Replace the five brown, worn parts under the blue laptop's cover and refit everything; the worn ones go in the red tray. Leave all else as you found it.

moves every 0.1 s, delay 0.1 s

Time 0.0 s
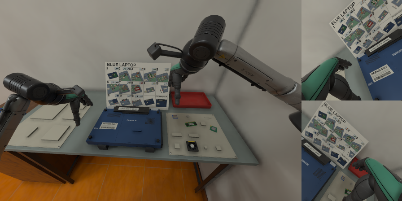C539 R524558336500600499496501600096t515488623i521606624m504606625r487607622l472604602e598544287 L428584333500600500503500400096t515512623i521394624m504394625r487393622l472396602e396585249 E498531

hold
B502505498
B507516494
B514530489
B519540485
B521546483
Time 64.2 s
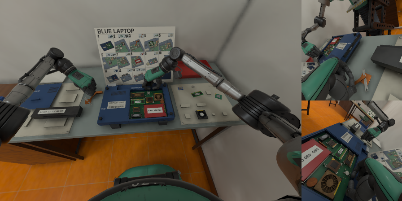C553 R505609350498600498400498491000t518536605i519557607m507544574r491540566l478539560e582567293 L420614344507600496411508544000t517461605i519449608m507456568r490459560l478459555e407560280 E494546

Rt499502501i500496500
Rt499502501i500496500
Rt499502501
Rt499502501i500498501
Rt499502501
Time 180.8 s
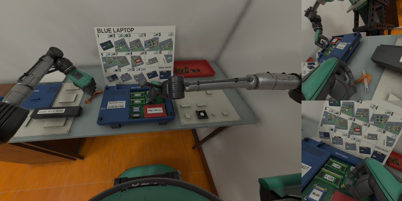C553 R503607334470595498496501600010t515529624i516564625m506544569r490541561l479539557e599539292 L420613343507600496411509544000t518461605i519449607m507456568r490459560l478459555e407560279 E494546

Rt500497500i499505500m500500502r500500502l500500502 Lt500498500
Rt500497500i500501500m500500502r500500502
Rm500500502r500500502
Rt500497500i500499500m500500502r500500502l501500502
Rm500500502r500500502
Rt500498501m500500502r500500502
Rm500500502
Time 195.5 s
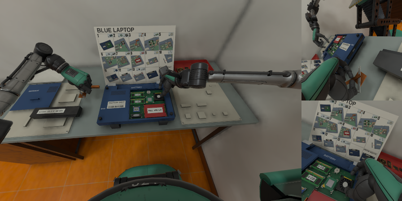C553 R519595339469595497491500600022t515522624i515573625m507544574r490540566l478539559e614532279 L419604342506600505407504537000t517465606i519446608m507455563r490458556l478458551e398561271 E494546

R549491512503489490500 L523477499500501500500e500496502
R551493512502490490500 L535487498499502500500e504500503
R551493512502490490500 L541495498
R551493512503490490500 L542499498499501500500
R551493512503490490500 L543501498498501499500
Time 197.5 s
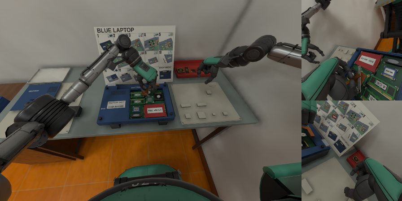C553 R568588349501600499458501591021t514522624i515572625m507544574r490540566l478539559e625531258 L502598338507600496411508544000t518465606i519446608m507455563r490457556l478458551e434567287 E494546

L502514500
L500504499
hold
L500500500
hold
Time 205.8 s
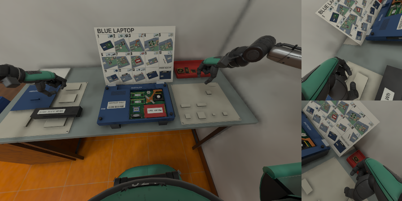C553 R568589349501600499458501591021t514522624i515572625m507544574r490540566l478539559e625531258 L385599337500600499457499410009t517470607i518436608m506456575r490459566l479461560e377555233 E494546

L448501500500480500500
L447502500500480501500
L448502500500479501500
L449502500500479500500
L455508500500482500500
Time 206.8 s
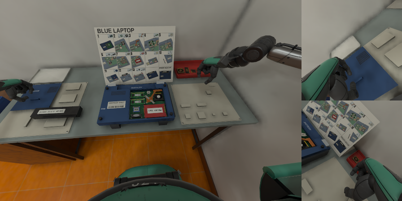C553 R568589349501600499458501591021t514522624i515572625m507544574r490540566l478539559e625531258 L347610337501600499508499400009t517470607i518436608m506456575r490459566l479461560e378557236 E494546

hold
L500500499
L500502499500499500500
L499510500500498500500e500500499
L499518500500497500500
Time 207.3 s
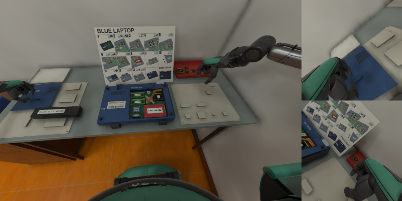C553 R568589349501600499458501591021t514522624i515572625m507544574r490540566l478539559e625531258 L346612337500600499509499400009t517470607i518436608m506456575r490459566l479461560e378557236 E494546

L500518499500497500500
L500513499
L500506500
L500502500
hold
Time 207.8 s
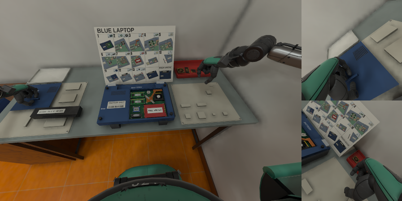C553 R568588349501600499458501591021t514522624i515572625m507544574r490540566l478539559e625531258 L346618336500600499512499401009t517470607i518436608m506456575r490459566l479461560e379559236 E494546

Lt500497500i500502500
Lt500495500i500504500
Li500504500
Li500504500
Li500504501
Lt500499500i500505501
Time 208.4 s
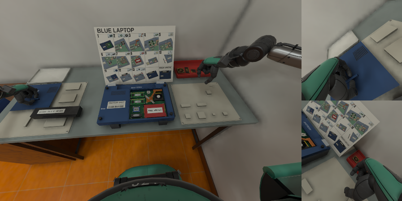C553 R568588349501600499458501591021t514522624i515572625m507544574r490540566l478539559e625531258 L346618337500600499512499401001t517465607i518441608m506456574r490459566l479461560e379559236 E494546

Lt500498500
Lt500497500i501505500
Lt500502500i501506500
Lt500501499i500501499
Lt501493495i501507495m500500498r500500499l500500499
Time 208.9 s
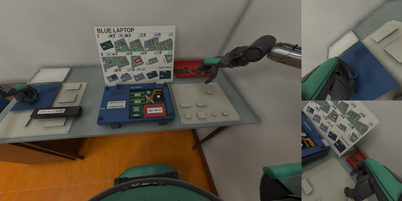C553 R568588349501600499458501591021t514522624i515572625m507544574r490540566l478539559e625531258 L346618337500600499512499401000t517466607i519446608m506456575r490459566l479461560e378559236 E494546

Lt502483490i503512490m500500497r500500497l501500497
Lt503479487i504518487
Lm500500497r500500497
L500499500t503479487i504519487m500500497r500500497l501499497
L500496500i504519486m500500497
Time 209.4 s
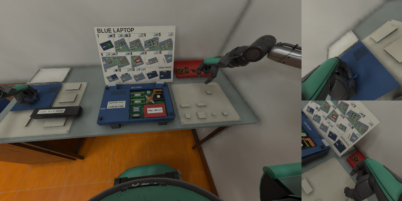C553 R568588349501600499458501591021t514522624i515572625m507544574r490540566l478539559e625531258 L346618336500600499512499401000t518463606i519446607m506456570r490459562l479461556e379559236 E494546

L500492500m500500497r500500497
L500488500t503479486m500500497r500499497l500500498
L500486500
L500484500m500500497r500499497l500500498
L500484500
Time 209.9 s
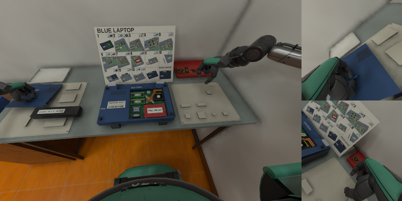C553 R568588349501600499458501591021t514522624i515572625m507544574r490540566l478539559e625531258 L346611336500600499512499401000t517463606i519446608m506456566r490458557l479460553e377557235 E494546

L500489500i504519484m500500497r500499498l500499499
hold
hold
Lm500499499r499499499l500499499
L500497500
L501483500
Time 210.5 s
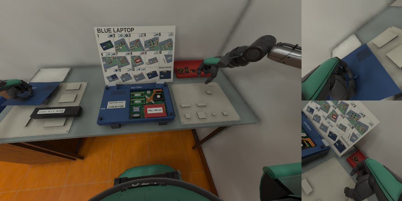C553 R568588349501600499458501591021t514522624i515572625m507544574r490540566l478539559e625531258 L346609336501600499512499401000t517463606i519446608m506455563r490457556l478459551e377556235 E494546

L506470499
L522470497
L539478495501499500500
L549488494
L553496494501500500500
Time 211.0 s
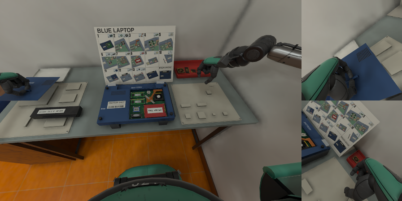C553 R568588349501600499458501591021t514522624i515572625m507544574r490540566l478539559e625531258 L358597335500600500513500401000t517463606i519446608m506455563r490457556l478458551e373545227 E494546

L555500494501500500500
L555501494501499499500
L554500494501499499500
L554499494
L554499494501500500500
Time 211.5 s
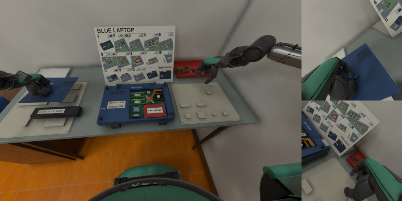C553 R568588349501600499458501591021t514522624i515572625m507544574r490540566l478539559e625531258 L390597332500600502514502401000t517463606i519446608m506455563r490457556l478458551e372539224 E494546

L553500494502500500500
L553500494e505528507
L554499494501499499500
L554499494501499500500
L554500494501499500500
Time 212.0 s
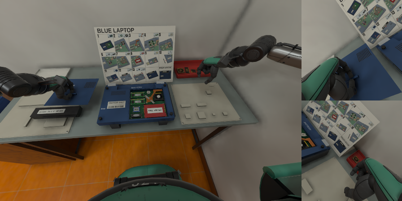C553 R568588349501600499458501591021t514522624i515572625m507544574r490540566l478539559e625531258 L416597329500600505515505401000t517463606i519446608m506455563r490457556l478458551e376555230 E494546

L554500494501500500500
L554499494501500500500
L554499494501500500500
L554500494501499500500
L554500494501499500500
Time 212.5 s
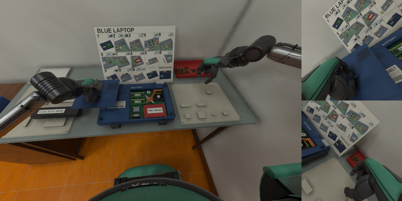C553 R568589349501600499458501591021t514522624i515572625m507544574r490540566l478539559e625531258 L448597325500600507516507402000t517463606i519446608m506455563r490457556l478458551e390575244 E494546

L554499494501500500500
L553499494501500500500
L553500494
L554500494501500500500e541513527
L554500494502499500500e542509526
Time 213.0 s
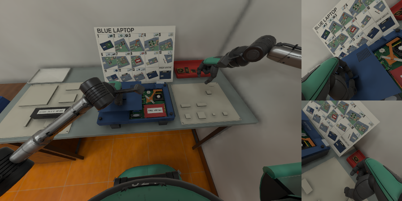C553 R568589349501600499458501591021t514522624i515572625m507544574r490540566l478539559e625531258 L474597322500600509517509402000t517463606i519446608m506455563r490457556l478458551e411585259 E494546

L554500494
L550503494
L533512496501500499500
L514520498
L503515499
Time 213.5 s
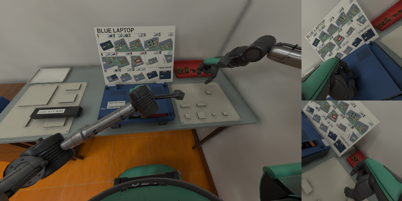C553 R568589349501600499458501591021t514522624i515572625m507544574r490540566l478539559e624531258 L497600320499599511518511402000t517463606i519446608m506455563r490457556l478458551e427589265 E494546

hold
hold
L500500500
hold
L500504500
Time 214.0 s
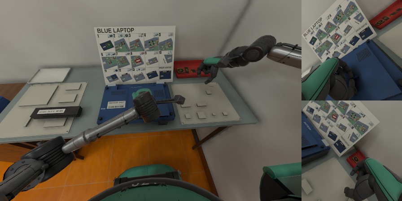C553 R568589349501600499458501591021t514522624i515572625m507544574r490540566l478539559e625531258 L498603320500599511518511402000t517463606i519446608m506455563r490457556l478458551e427590264 E494546

L500507501t504480487
hold
L500502500
L500503499
L500505500
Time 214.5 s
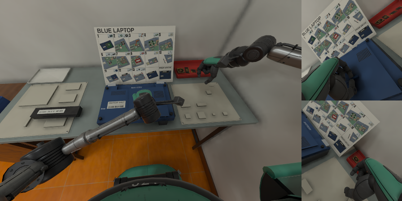C553 R568589349501600499458501591021t514522624i515572625m507544574r490540566l478539559e625531258 L498606320500599511518511402000t517463606i519446608m506455563r490457556l478458551e427590263 E494546

L500507500
L500508500
L500511499
L499514499e496500498
L499515500
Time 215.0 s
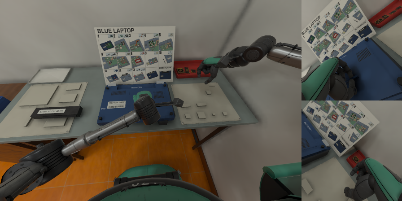C553 R568588349501600500458501591021t514522624i515572625m507544574r490540566l478539559e625531259 L498607321501599512518512402000t517463605i519446607m506455563r490457556l478458551e426590263 E494546

L499513500t503480488i504520487
L500506500
L500500500
L499499500
hold
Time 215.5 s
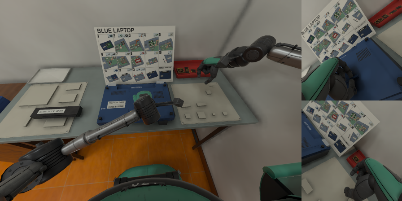C553 R568589349501600499458501591021t514522624i515572625m507544574r490540566l478539559e625531258 L498607320500599511518511402000t517463606i519446608m506455563r490457556l478458551e426590263 E494546

Lt504479486i505519485
hold
L500500499
L500498499
L500494500
L500491500
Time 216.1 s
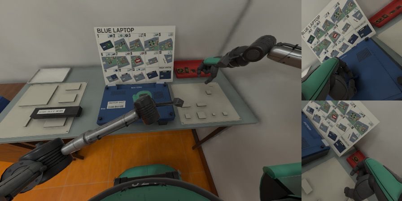C553 R568589349501600499458501591021t514522624i515572625m507544574r490540566l478539559e625531258 L498606320500599511518511402000t517463606i519446608m506455563r490457556l478458551e426590263 E494546

L500491499
L500494500
hold
hold
hold
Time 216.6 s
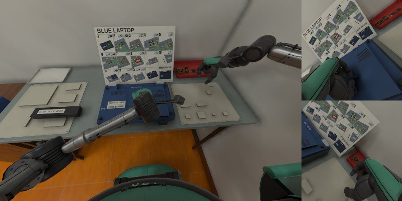C553 R568589349501600499458501591021t514522624i515572625m507544574r490540566l478539559e625531258 L498604320500599511518511402000t517463606i519446608m506455563r490457556l478458551e427589264 E494546

L500502500501500500500
L500505500
L500505499
hold
L500503500
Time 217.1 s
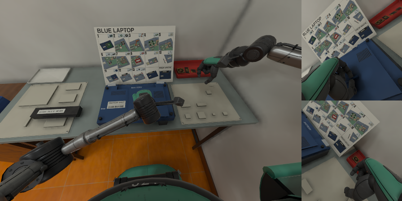C553 R568588349501600499458501591021t514522624i515572625m507544574r490540566l478539559e625531258 L498605320500599512518512402000t517463606i519446608m506455563r490457556l478458551e426590263 E494546

L500505500
L500507500
L500508500
L500510500
L500514500
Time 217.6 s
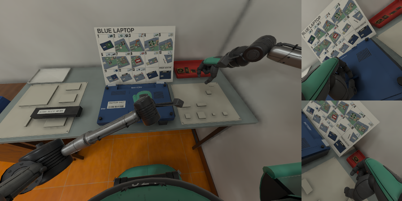C553 R568588349501600500458501591021t514522624i515572625m507544574r490540566l478539559e625531259 L498607321500599513518513402000t517463606i519446608m506455563r490457556l478458551e426590263 E494546

L500514500
L500512500
L500505500
L500499500
L500498500
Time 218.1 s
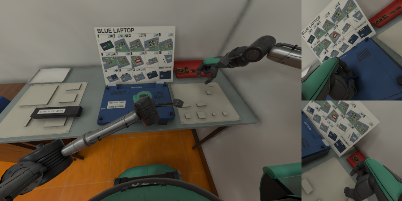C553 R568589349501600499458501591021t514522624i515572625m507544574r490540566l478539559e625531258 L498607320500599512518512402000t517463606i519446608m506455563r490457556l478458551e426590262 E494546

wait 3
Lt503484490i504515489
Lt501494497i501506497
Lt500501500i500499500
Lt500502500
Lt500502500i500497500
Lt500503500i500497500
Lt500505500i499493500m500501502r500501501l500501501
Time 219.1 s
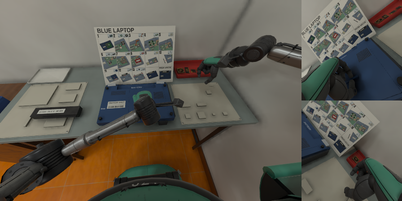C553 R568588349501600499458501591021t514522624i515572625m507544574r490540566l478539559e625531258 L498607320500599512518512402001t517465606i519444608m506455563r490457556l478458551e426590263 E494546

Lt501506501i499493499m500501506r500501502
Lt501503500m500502507r500502506l501502505
Lm500501507r500501505l501501504
L500499500i500499500m500500506l501502504
L500494500r501502503l501500504e498497504
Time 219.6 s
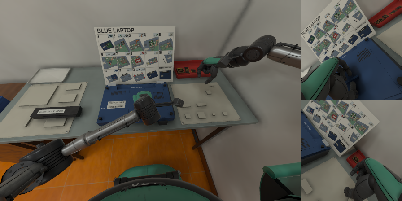C553 R568589349501600499458501591021t514522624i515572625m507544574r490540566l478539559e625531258 L498607320500599512518512402008t517470606i518437607m506457571r490459561l478460555e426590263 E494546

L500488499r500502503
L499483499r500501503
L500480500m500500501l500500502
L500486500
Lr500499501
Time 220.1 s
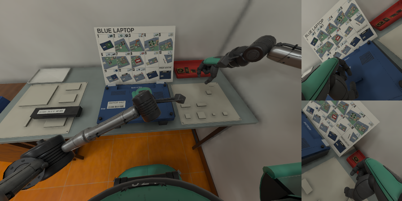C553 R568589349501600499458501591021t514522624i515572625m507544574r490540566l478539559e625531258 L498599320500599512518512402008t517470606i518436607m506457574r490461565l479461560e428589266 E494546

Lr500499501
hold
hold
Lt500503504i499497505m500500504
Lt500514514i499484515m499496520
Lt501526518i501469517m498475542
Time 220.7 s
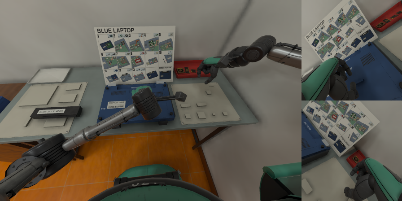C553 R568589349501600499458501591021t514522624i515572625m507544574r490540566l478539559e625531258 L498599320500599512518512402014t518474611i517432614m506457580r490460566l479461560e428589266 E494546

Lt499535513i503465511m499445545
Lt498528505i505477503m501446530
Lt498517499i506491499m502463509
Lt498507498i504496499m501482500
Lt499503499
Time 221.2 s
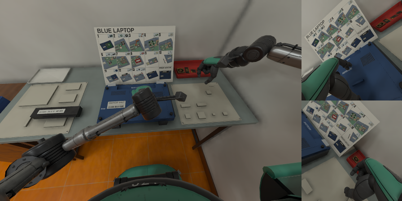C553 R568589349501600499458501591021t514522624i515572625m507544574r490540566l478539559e625531258 L498599320500599512518512402096t515511623i523398625m506396625r490460566l479461560e428589266 E494546

Lm500495500
hold
hold
L493490500t500492501i500503501m500504500
L484482499499501499500t500486501i500509501m500510500
L469487499497501499500t500484501i500511501m500513500
